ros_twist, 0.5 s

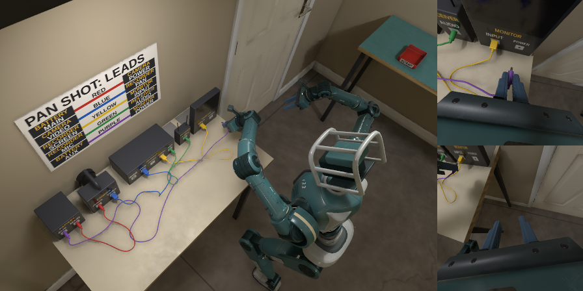R 434 -302 160, 55 27 -79, 44 -90 0, 38. L 593 -20 100, 62 0 -79, -1 -100 0, 11. Base. Camera 97 780 1316, 30 -47 -83, -74 -66 10

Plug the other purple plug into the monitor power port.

right_twist: {linear: {x: 0.000, y: 0.000, z: 0.000}, angular: {x: 0.00, y: 0.00, z: 0.00}}
right_gripper: {position: 0.038}
left_twist: {linear: {x: 0.000, y: 0.000, z: 0.000}, angular: {x: 0.00, y: 0.00, z: 0.00}}
left_gripper: {position: 0.000}
cmd_vel: {linear: {x: 0.000, y: -0.008}, angular: {z: 0.000}}
